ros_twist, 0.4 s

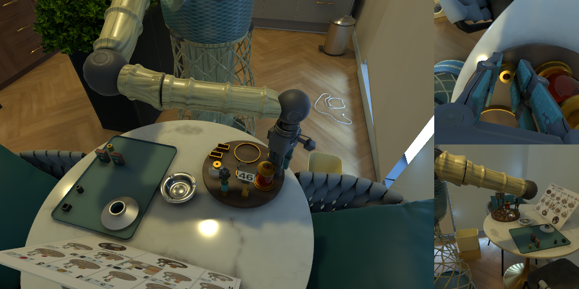R 713 57 801, 0 -1 -100, 52 -85 1, 23. Camera 1169 -229 1431, -68 13 -72, 22 98 -3

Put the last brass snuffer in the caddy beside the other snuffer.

twist: {linear: {x: -0.005, y: -0.010, z: 0.121}, angular: {x: 0.00, y: 0.00, z: 0.00}}
gripper: {position: 0.023}
